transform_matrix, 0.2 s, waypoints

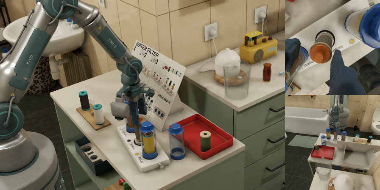R 472 210 928, -1 0 -100, -55 -84 1, 57. Base. Camera 394 -1164 1838, 7 86 -50, 99 -14 -10
matrix: 0.836 -0.549 -0.009 0.472 -0.549 -0.836 -0.001 0.210 -0.007 0.006 -1.000 0.928; gripper: 0.057
base: 0.000 0.000 0.000

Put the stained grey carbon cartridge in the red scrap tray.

matrix: 0.836 -0.549 -0.005 0.473 -0.549 -0.836 0.000 0.211 -0.005 0.003 -1.000 0.908
